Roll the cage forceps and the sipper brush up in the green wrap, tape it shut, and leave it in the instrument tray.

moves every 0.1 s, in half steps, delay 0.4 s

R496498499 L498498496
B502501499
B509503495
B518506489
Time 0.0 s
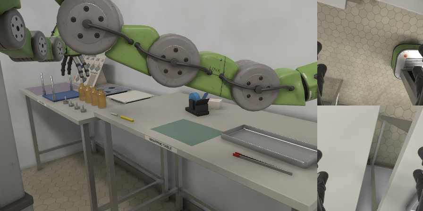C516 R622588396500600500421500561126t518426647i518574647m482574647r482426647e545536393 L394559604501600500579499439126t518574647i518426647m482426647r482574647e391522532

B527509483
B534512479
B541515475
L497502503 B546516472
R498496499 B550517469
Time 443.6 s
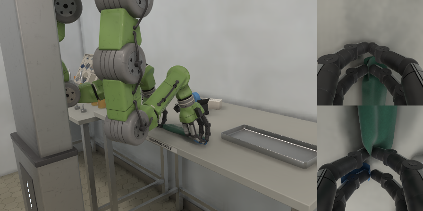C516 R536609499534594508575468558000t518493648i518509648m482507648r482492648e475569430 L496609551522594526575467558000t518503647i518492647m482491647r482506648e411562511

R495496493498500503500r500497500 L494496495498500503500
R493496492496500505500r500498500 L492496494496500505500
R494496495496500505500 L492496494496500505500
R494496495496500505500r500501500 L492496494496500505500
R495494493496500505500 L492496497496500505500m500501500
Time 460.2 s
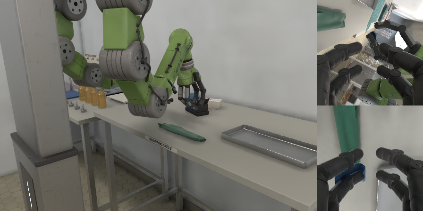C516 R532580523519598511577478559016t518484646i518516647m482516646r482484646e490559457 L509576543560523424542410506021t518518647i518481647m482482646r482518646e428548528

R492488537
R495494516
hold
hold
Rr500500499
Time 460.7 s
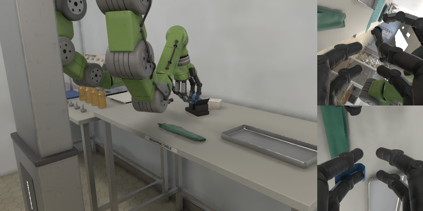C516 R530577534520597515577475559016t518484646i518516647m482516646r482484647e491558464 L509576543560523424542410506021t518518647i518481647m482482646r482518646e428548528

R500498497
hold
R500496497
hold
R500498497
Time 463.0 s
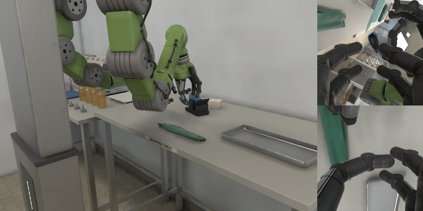C516 R530577535520597515577475559001t518520624i518537648m482521646r482461648e492557466 L509576543560523424542410506021t518518647i518481647m482482646r482518646e428548528

Rt500501498i500506499
Rt500501497i500506499
Rt500501497
Ri500502500
Rt500499499
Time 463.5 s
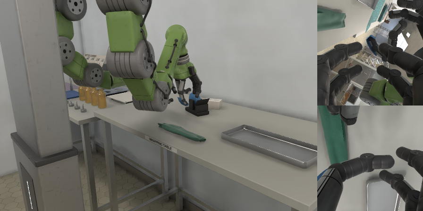C516 R530577535520597515577475559009t518520621i518545647m482521646r482453647e492557466 L509576543560523424542410506021t518518647i518481647m482482646r482518646e428548528

hold
Rt500499499
Rt500500498
hold
Rt500501498e502508504 Le500512500
Rt500501498 Le498520499
Rt500501498 Le498526499
Rt500501498e502500504 Le500526500
Rt500501498
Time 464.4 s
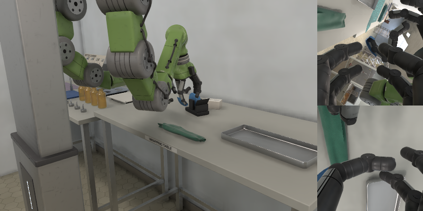C516 R530577535520597515577475559013t518520616i518549647m482521646r482451647e492557466 L509576543560523424542410506021t518518647i518481647m482482646r482518646e428548528

R500500497501500498500t500501498 L498500496496498502500t500499500i500501500
R500498497502500497500 L497500490489496501500t500495499i500507498m500506499r500495499
R500498497504500495500 L496504486482492504500t500498500i500502500m500501500r500500501
R500498497504500495500t500500501e495500491 L494504482478490503500t500498499i500504499m500503499r500497499e485522480
R500498497505500494500t500499500 L493506479473488505500t500494498i500509497m500509497r500491497
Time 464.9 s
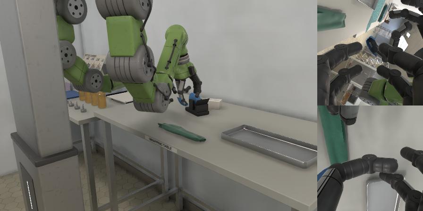C516 R530577535520597515577475559012t518522613i518549647m482521646r482451647e492559466 L509576543560523424542410506021t518518647i518481647m482482646r482518646e428554528

R500498497505500494500t500499499 L493506477471486505500t500500501i500499501m500500501r500499501
R501498498508500493500t500499499 L491506475468484505500t500502501
R501500498508500493500t500499499 L491506473466484504500
R500500500506500492500t500500498 L492506471463484504500r500502500
R500500500506500492500 L492506471463484504500i500499500
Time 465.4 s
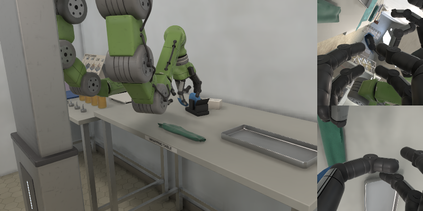C516 R530577535524595518576470558012t518522613i518549647m482521646r482451647e491560465 L509576540565513425544413523011t518514645i518487645m482486645r482514645e425557524

R500498500506500492500 L491508473463484504500
R501498498506500492500 L491508475465484506500
R501500498506500492500 L491506475468486505500
R501500498506500492500 L493504477471486505500
R501500498505500494500t500500501 L495504478475488503500
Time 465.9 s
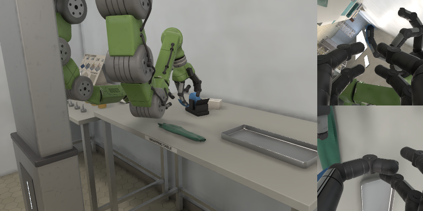C516 R530577536530593523573462556012t518521610i518549647m482521646r482451647e489562462 L507578534575495434542427554015t518516646i518484647m482484647r482515647e419559515

R501498498504500495500 L495504481478490503500
R500498500502500497500t500500501 L497504488483492502500
R498500499t500501501 L498502493
Rt500501502
Rt500500501 L498498499
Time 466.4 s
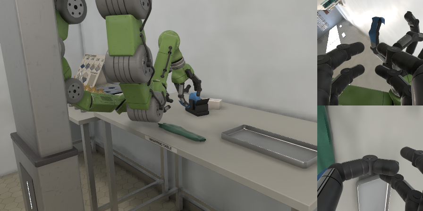C516 R531577536536589528571454554012t518521610i518549647m482521646r482451647e487564459 L506579529583481448537449578016t518516646i518484647m482484647r482516646e411558505

Rt500499499
Rt500499499r500493499
Rt500499499
Rt500500499r500494500
Rt500500498r500497500
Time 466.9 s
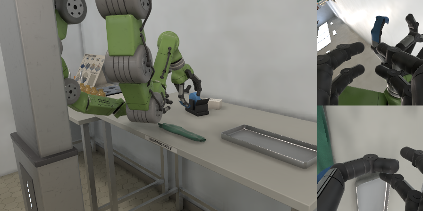C516 R531577536537589529570453554011t518522612i518549647m482521646r482451647e487565458 L505579528585479451535453581016t518516646i518484647m482484647r482516646e410558503

Rr500497500
Rr500497500
hold
Rt500500501r500498500
Rr500498500
Rt500500501
Rt500501501r500498500
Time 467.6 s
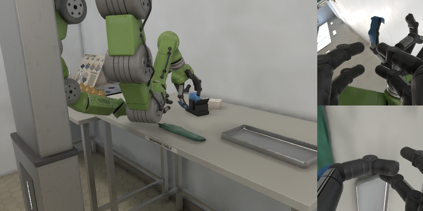C516 R531577536537589529570453554012t518521609i518549647m482521646r482441646e487565458 L505579528585479451535453581016t518516646i518484647m482484647r482516646e410558504

Rt500501502
hold
Rt500500501
Rt500499499
Rt500499499
hold
Rt500500498
hold
L500498497
L504498495
L505498494
Rt500500501 L508496493
L508496493
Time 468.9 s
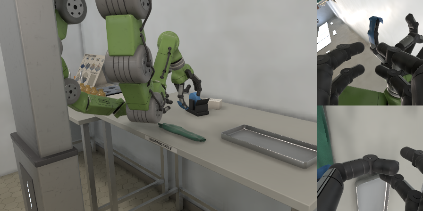C516 R531577536537589529570453554012t518521609i518549647m482521646r482439646e487565458 L505579528585479451535453581016t518516646i518484647m482484647r482516646e410558504

Rt500500501 L509496495
Rt500500501 L498498499
Rt500500502
L496500499
hold
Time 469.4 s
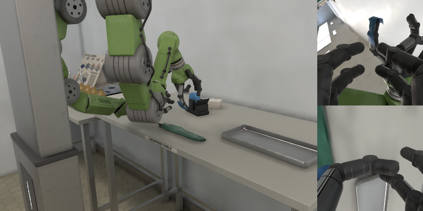C516 R531577536537589529570453554012t518522610i518549647m482521646r482439646e487565458 L507579527585479451535453581016t518516646i518484647m482484647r482516646e410558504

Rt500500498
Rt500499499
Rt500499499 L500498497
Rt500500498 L504498495
L498498499
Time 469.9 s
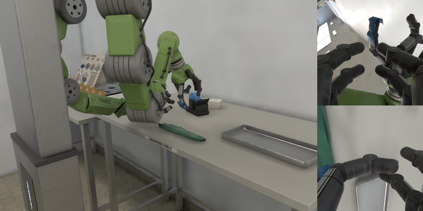C516 R531577536537589529570453554012t518522611i518549647m482521646r482439646e487565458 L507579527585479451535453581016t518516646i518484647m482484647r482516646e410558504

Rt500500499
hold
Rt500500501
hold
L500500497
R496500499t500500501
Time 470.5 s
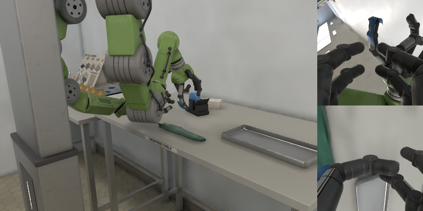C516 R531577536537589529570453554012t518521610i518549647m482521646r482439646e487565458 L507579527585479451535453581016t518516646i518484647m482484647r482516646e410558504

R494502501
R493502502t500501502
R492500501
R490500503
R490502503t500499499
R492502501t500499499
R493502502
R494500501t500500498
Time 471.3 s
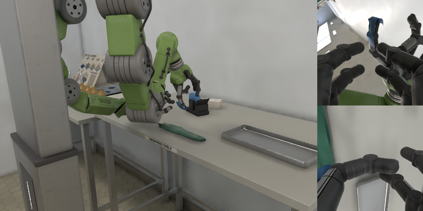C516 R530577537537589529570453554011t518522612i518549647m482521646r482439646e487565458 L507579527585479451535453581016t518516646i518484647m482484647r482516646e410558504

hold
hold
hold
hold
Rt500500501e500498500 Le497512495
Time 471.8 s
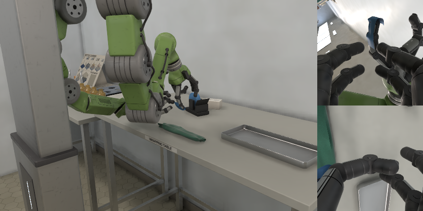C516 R528578538537589529570453554012t518521609i518549647m482521646r482439646e486565458 L507579527585479451535453581016t518516646i518484647m482484647r482516646e410558504

Re500496500 Le493522492
Rt500500501e500496500 Le492524491
Rt500500501
Rt500500502
hold
hold
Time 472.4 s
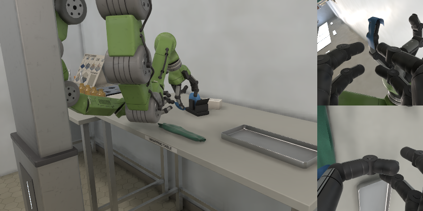C516 R528578538537589529570454554012t518522610i518549647m482521646r482439646e486564458 L507579527585479451535453581016t518516646i518484647m482484647r482516646e409560503

Rt500500498
Rt500499499
Rt500499499
Rt500500498
hold
L500498497
L502498497
Rt500500501 L504496495
L504496495
L504496495
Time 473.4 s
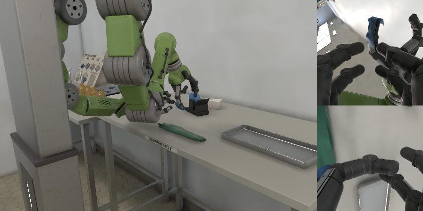C516 R528578538537589529570454554012t518521609i518549647m482521646r482439646e486564458 L507579527585479451535453581016t518516646i518484647m482484647r482516646e409562503

Rt500500501 L504498495
Rt500500502 L502498497
hold
Rt500501502
Rt500501500
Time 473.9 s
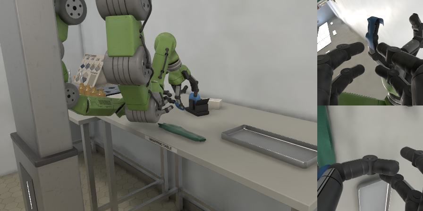C516 R528578538537589529570453554012t518521610i518549647m482521646r482439646e486564458 L508578526585479451535453581016t518516646i518484647m482484647r482516646e409562503

Rt500500498
Rt500499499 L500498497
L502498494
Rt500499499 L505496494
L506496492
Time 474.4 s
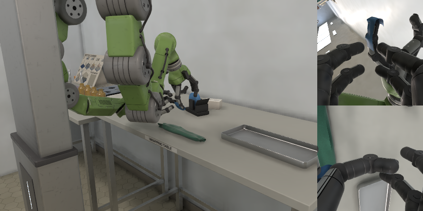C516 R528578538537589529570453554011t518522612i518549647m482521646r482439646e486564458 L509578526585479451535453581016t518516646i518484647m482484647r482516646e409562503

L507496495
L505498494
L507498495
Rt500501500 L505496494
Rt500501501 L504496495
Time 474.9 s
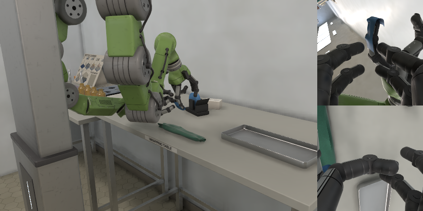C516 R528578538537589529570453554013t518521610i518549647m482521646r482439646e486564458 L510578525585479451535453581016t518516646i518484647m482484647r482516646e408562503

hold
Rt500500501
Rt500500501
Rt500500502
Rt500500501
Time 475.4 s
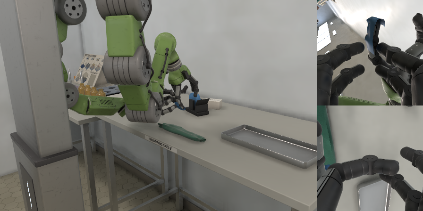C516 R528578538537589529570453554012t518522610i518549647m482521646r482439646e486564458 L512577524585479451535453581016t518516646i518484647m482484647r482516646e408562504

Rt500500498 L500498497
Rt500499499 L501498496
Rt500499499
Rt500500498
Rt500500498 L500500497
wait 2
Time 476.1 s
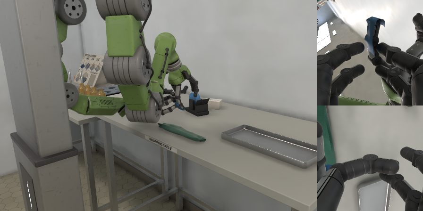C516 R528578538537589529570453554012t518521611i518549647m482521646r482439646e486564458 L512577524585479451535453581016t518516646i518484647m482484647r482516646e408562504

Rt500500501
hold
Lr500500501
Rt500501501
Rt500501501 L500500497
Rt500501502
Rt500500502
Rt500500501
Rt500499499 Lt500497500i500504500m500504500r500495500
Rt500499499 Lt500495500i500505500m500505500r500494499
Li500505500m500505500r500493499
Rt500500498 Lt500495500i500505500m500506500r500493499
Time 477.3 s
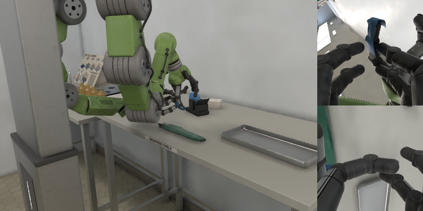C516 R529578538537588529570453554012t518522612i518549647m482521646r482439646e486564458 L512577524585479451535453581016t518516646i518484647m482484647r482516647e408562504

Lt500495500i500505500m500506500
Lt500495500i500505500m500506500r500494499
Lt500495500i500506500m500506500r500495500
Lt500495500i500506499m500506499r500496500
Rt500500501 Lt500494499i500507499m500506499r500495500
Lt500498499i500503499r500494500
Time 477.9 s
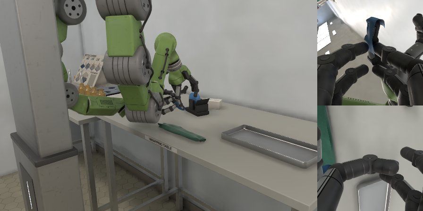C516 R529578538537588529570453554012t518521610i518549647m482521646r482439646e486564458 L512577524585479452535453581002t518509647i518491647m482492647r482509647e408562504

Rt500500501r500499500 Lt500497498i500504498m500504498r500495499
Rt500500501 Lt500491496i500512494m500512494r500490495
Rt500500502 Lt500490496i500513494m500514493r500490494
hold
Lm500513494
Rt500500498
Rt500499499
Rt500499499
